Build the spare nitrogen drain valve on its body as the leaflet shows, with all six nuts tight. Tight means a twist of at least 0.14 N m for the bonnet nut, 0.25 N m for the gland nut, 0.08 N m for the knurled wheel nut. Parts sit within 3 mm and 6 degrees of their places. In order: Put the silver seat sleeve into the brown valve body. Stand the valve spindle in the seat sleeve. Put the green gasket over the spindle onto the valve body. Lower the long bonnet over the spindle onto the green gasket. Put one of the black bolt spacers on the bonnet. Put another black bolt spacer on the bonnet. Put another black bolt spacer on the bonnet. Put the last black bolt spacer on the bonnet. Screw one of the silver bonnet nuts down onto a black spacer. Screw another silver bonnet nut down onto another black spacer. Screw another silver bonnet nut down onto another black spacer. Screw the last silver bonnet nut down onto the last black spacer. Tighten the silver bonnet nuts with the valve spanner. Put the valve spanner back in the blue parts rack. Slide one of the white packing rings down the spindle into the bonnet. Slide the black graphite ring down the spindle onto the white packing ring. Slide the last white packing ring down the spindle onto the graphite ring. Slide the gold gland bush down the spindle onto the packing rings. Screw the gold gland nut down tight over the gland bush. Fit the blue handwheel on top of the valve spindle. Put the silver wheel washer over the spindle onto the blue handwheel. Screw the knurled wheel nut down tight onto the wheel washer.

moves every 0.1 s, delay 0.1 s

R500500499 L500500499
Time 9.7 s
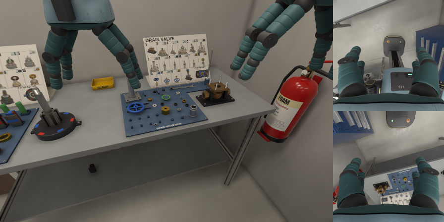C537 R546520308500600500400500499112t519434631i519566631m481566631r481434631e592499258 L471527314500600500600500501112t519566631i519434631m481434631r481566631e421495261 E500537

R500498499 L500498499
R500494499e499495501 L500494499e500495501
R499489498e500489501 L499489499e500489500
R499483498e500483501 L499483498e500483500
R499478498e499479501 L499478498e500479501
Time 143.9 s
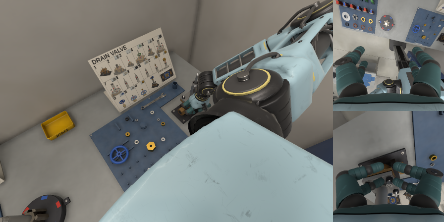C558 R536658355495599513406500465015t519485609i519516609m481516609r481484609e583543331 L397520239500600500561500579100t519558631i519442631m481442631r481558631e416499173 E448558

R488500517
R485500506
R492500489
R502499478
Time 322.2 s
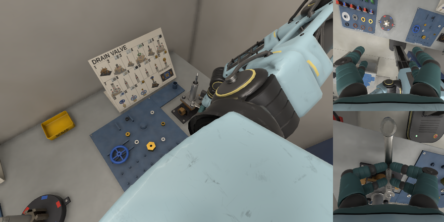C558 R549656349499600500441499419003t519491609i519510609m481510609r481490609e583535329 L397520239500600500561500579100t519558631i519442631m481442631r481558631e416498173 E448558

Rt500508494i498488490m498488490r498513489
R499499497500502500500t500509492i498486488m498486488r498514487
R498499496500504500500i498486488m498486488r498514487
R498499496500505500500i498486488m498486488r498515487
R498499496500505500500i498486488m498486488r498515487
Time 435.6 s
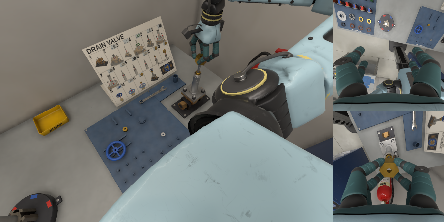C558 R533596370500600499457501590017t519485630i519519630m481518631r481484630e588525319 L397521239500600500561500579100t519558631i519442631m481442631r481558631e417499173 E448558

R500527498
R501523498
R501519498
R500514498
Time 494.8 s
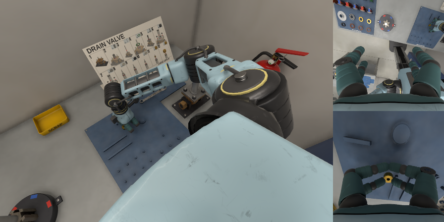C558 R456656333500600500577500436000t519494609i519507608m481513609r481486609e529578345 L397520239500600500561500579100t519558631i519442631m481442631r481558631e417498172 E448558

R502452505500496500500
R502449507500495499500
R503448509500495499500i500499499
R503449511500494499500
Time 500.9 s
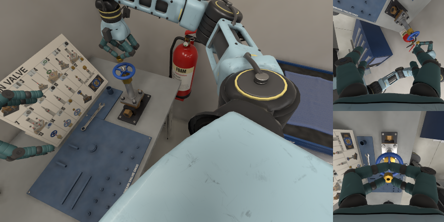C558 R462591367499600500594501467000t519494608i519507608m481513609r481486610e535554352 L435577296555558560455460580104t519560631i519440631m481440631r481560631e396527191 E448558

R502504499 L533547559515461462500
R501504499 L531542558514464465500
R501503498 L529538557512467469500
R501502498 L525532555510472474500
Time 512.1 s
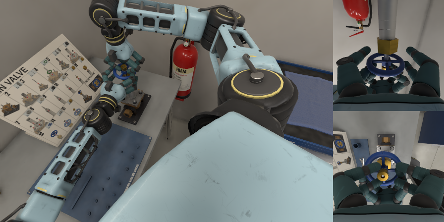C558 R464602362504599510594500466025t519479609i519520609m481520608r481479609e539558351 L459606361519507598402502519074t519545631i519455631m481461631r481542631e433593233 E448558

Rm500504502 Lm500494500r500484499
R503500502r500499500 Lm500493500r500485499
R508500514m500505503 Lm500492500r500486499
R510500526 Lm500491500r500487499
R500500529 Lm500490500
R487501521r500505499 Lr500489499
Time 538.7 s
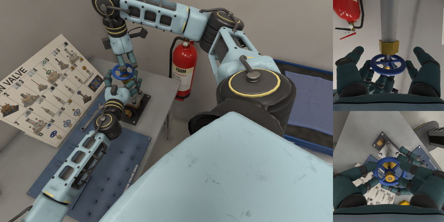C558 R464598364501600500538500408040t519472612i519528612m481527612r481472612e537559350 L459608355504508600400501504104t519560631i519440631m481453635r481548634e429595227 E448558

R499466497 L497495447m500498500r500502500
R500463498e495483502 L498495444m500488497r500511497
R500464499e495478502 L498495446m500485496r500513496e476503459
R501467499e496477502 L499496451m500487496
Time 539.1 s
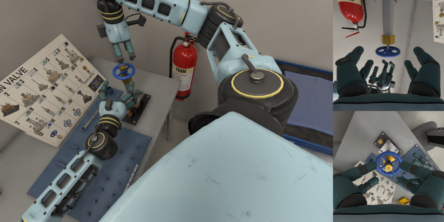C558 R464586364500600501538500408040t519472612i519528612m481528612r481472613e536554352 L459606338504508600400500504104t519560631i519440631m481451634r481551634e420598213 E448558

R501473499e497483501 L499496459m500492498r500507498
R501479499e496487501 L500497468
R500487499e497492501 L501498480
Lm500499500
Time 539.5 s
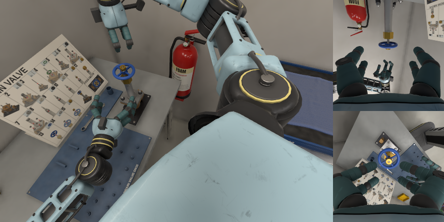C558 R464577364501600500538500408040t519472612i519528612m481528612r481472613e535548352 L458605325504508600400500504104t519560631i519440631m481441631r481560631e416598204 E448558

L500499497
hold
hold
L499499504500501500500
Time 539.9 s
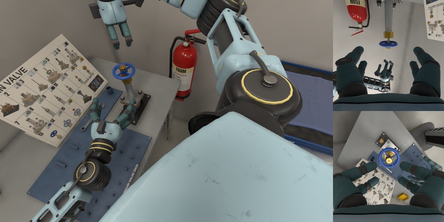C558 R464576364501600500538500408040t519472612i519528612m481528612r481472613e535548352 L458605323504507600400500504104t519560631i519440631m481440631r481560631e416598203 E448558

L498500511500502500500
L497500519500504500500
L497501524500505500500
L496501529500507500500
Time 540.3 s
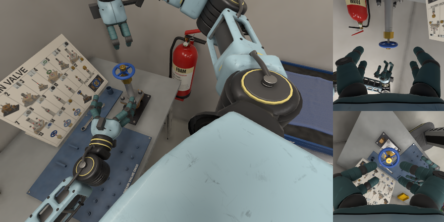C558 R464576364501600501538500408040t519472612i519528612m481528612r481472613e535548352 L457605328508507599400501508104t519560631i519440631m481440631r481560631e416596208 E448558

L497502533500509500500
L498502535500510500500
L500502536500510500500
L502502536500509500500
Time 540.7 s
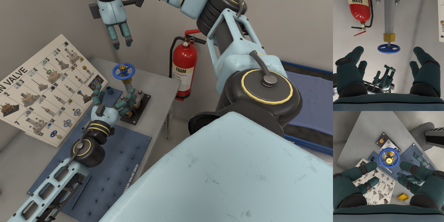C558 R464576364501600501538500408040t519472612i519528612m481528612r481472613e535548352 L457606341518507598402500518104t519560631i519440631m481440631r481560631e419594217 E448558

L503501535500507500500
L505501533500505500500
L506501530
L507502525
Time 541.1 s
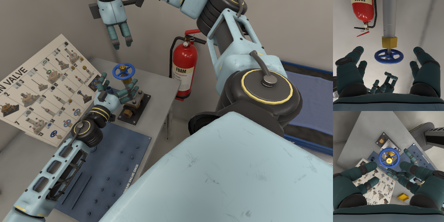C558 R464576364501600500538500408040t519472612i519528612m481528612r481472613e535548352 L458607354527507596404500527104t519560631i519440631m481440631r481560631e427593227 E448558

L505501519
L504500510
hold
hold
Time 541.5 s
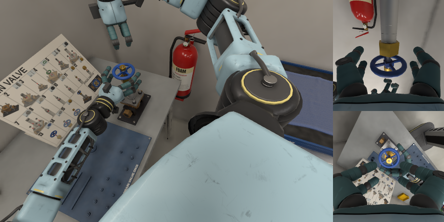C558 R464576364501600500538500408040t519472612i519528612m481528612r481472613e534548351 L460608360527507596404501527104t519560631i519440631m481440631r481560631e432593232 E448558

hold
L500499499
L500499499
hold
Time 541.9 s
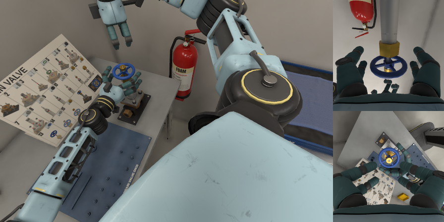C558 R464576364501600500538500408040t519472612i519528612m481528612r481472613e535548352 L460608361527507596404501527104t519560631i519440631m481440631r481560631e432593233 E448558

Lt500494500i500506500m500505500r500494500
Lt500494501i500503501m500503501r500497501
Li500507501m500507501r500493501
Lt500496500i500504500m500503500r500497500
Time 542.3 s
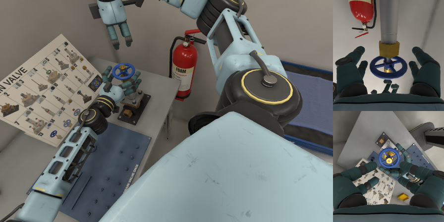C558 R464576364501600500538500408040t519472612i519528612m481528612r481472613e535548352 L460608361527507596404501527096t519555631i519443632m481443632r481557632e432593232 E448558

Lm500508499
Lt500497499i500502499m500502499r500498499
Lt500496499i500503499m500503499r500497499
Lt500497500i500504500m500502500r500497500
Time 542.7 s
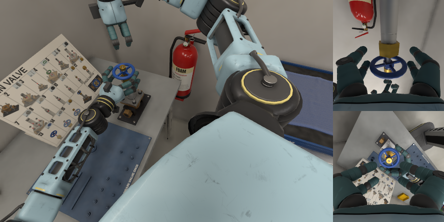C558 R464576364501600500538500408040t519472612i519528612m481528612r481472613e535548352 L460608361527507596404501527085t519550631i519449631m481449631r481552631e432593232 E448558

Lt500499500i500501500m500501500r500499500
Lt500495501i500506501m500507501r500494501
Lt500494501i500507501m500508501r500492501
hold
Lt500502499i500499499m500501499r500499499
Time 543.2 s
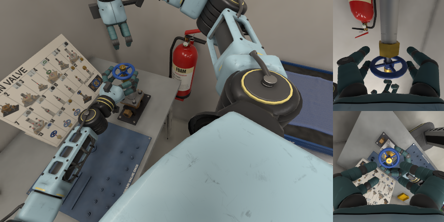C558 R464576364501600500538500408040t519472612i519528612m481528612r481472613e534548352 L460608361527507596404501527073t519544632i519455632m481451632r481550632e432593232 E448558

Lt500504499r500499499
Li500496499r500498499
hold
hold
hold
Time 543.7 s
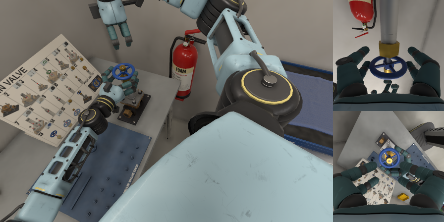C558 R464576364501600500538500408040t519472612i519528612m481528612r481472613e534548352 L460608361527507596404501527080t519548631i519452631m481450631r481550631e432593232 E448558

Lm500503501r500497501
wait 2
Lm500504501
L500499498500498500500
L500499498500496500500r500496500
L501499498500494500500m500504500
L502499498500491500500e501499502
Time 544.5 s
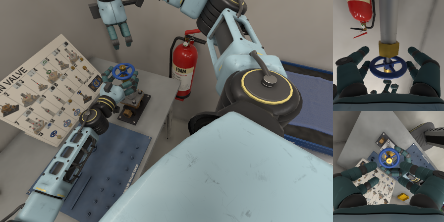C558 R464576364501600500538500408040t519472612i519528612m481528612r481472613e535548352 L459608361523507597403501523080t519548631i519452631m481450631r481549631e432593232 E448558

L503499498500489500500m500505500
L502499498500487500500r500496501
L502499498500487500500
L502499498500486500500m500505501
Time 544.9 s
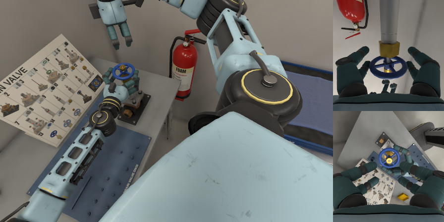C558 R464576364501600500538500408040t519472612i519528612m481528612r481472613e534548352 L460608361508507599400501508080t519548631i519452631m481450631r481550631e433593233 E448558

L503499498500486500500
L503499498500487501500
L502499498500488500500m500506500
L502499499500490500500r500495500
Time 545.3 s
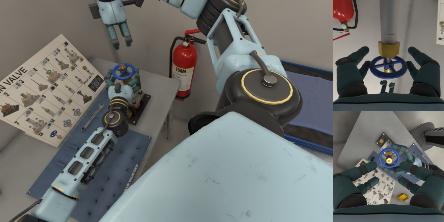C558 R464576364501600500538500408040t519472612i519528612m481528612r481472613e534548352 L460608360493507599400500492080t519548631i519452631m481451631r481550631e438594234 E448558

L501499499500492500500
L501499498500494500500e506497505
hold
L500499498r500494501
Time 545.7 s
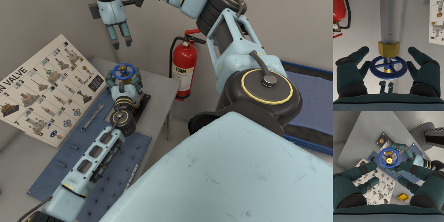C558 R464576364501600500538500408040t519472612i519528612m481528612r481472613e534548351 L460608360484508598401500484080t519548631i519452631m481451631r481550631e440594235 E448558

Lm500506501
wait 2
R501499498 L500499498500502500500
L500499498500503500500r500494500
L499499498500505500500r500493500
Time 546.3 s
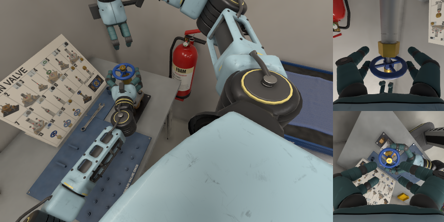C558 R464576364501600500538500408040t519472612i519528612m481528612r481472613e534548352 L460608360486508599401500486080t519548631i519452631m481451631r481549631e439594235 E448558

L499499498501507500500
L499499498501507500500
L499499498500507500500m500507500
L499499498500505500500
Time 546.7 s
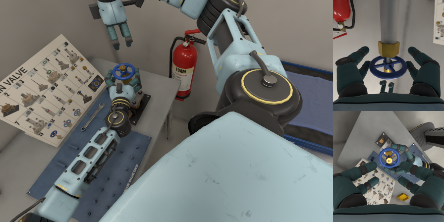C558 R464576364501600500538500408040t519472612i519528612m481528612r481472613e535548352 L460608360494507600400501494080t519548631i519452631m481450631r481549631e437594234 E448558

L500499499500504500500
Lm500508501
hold
L500499498
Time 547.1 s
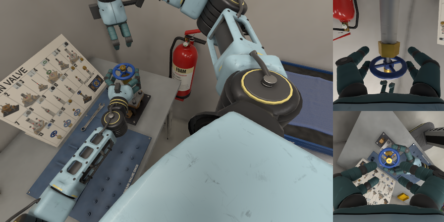C558 R464576364501600500538500408040t519472612i519528612m481528612r481472613e535548352 L460608361497507600400501497080t519548631i519452631m481451631r481549631e436593234 E448558

Lr500493501
hold
Lt500506500i500494500m500503501r500499501
Lt500511500i500489500m500496501r500506502
Lm500494501r500507501
Lm500492501r500508501
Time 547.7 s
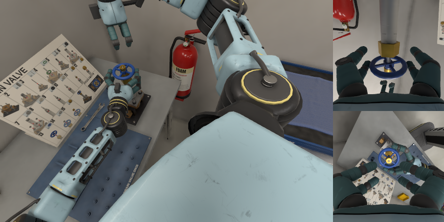C558 R464576364501600500538500408040t519472612i519528612m481528612r481472613e535548352 L460608361497507600400501497097t519557631i519444631m481448632r481553632e435593234 E448558

Lm500493499r500506499
hold
hold
hold
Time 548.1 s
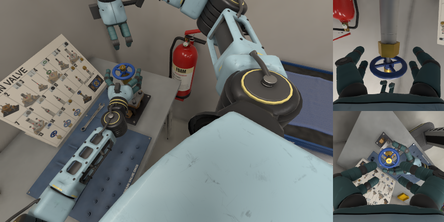C558 R464576364501600500538500408040t519472612i519528612m481528612r481472613e535548352 L460608361497507600400501497102t519559631i519441631m481441631r481559631e435593234 E448558

L500499496
L500499494
L501499488
L501498482
L501497473
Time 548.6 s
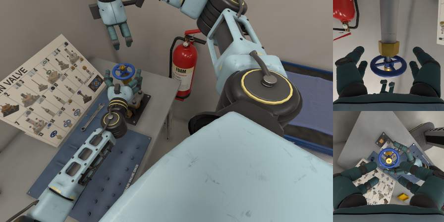C558 R464576364501600500538500408040t519472612i519528612m481528612r481472613e535548351 L460608358497508600400500497102t519559631i519441631m481441631r481559631e433594231 E448558

L500496466
L501496459
L501496455
L501496456
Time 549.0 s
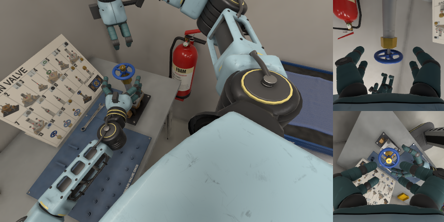C558 R464576364501600500538500408040t519472612i519528612m481528612r481472613e535548352 L460607346497508600400500497102t519559631i519441631m481441631r481559631e426597222 E448558

L501496460e483504472
L501497467
L501497475
L501498485
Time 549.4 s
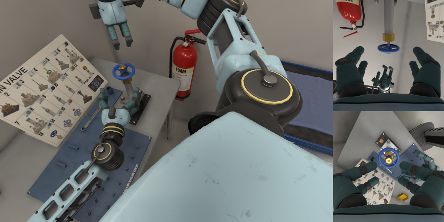C558 R464576364501600500538500408040t519472612i519528612m481528612r481472613e535548352 L461606333497508600400501497102t519559631i519441631m481441631r481559631e421598213 E448558

hold
hold
hold
L500499498
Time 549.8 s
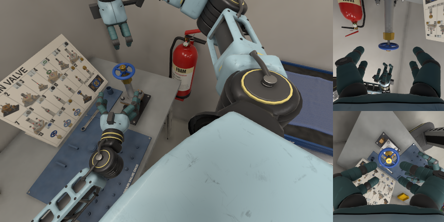C558 R464576364501600500538500408040t519472612i519528612m481528612r481472613e535548352 L461606331497508600400501497102t519559631i519441631m481441631r481559631e421599212 E448558

hold
hold
hold
hold
